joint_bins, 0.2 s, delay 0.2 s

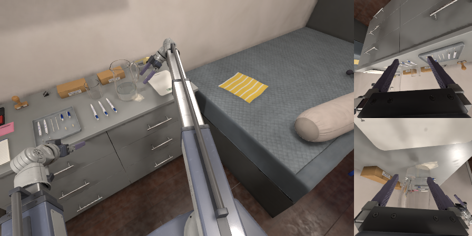R joints 24 229 238 45 -97 -97, 880 -365 86, 17 69 -71, -97 24 0, 80. L joints 0 2 13 24 -51 -36, 616 95 87, 63 -32 -71, 45 89 0, 80. Torso joints 566. Camera 27 -44 715, 56 -37 -74, -55 -84 0

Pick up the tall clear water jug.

125 128 127 128 126 126 255 128 128 128 128 128 128 255 128
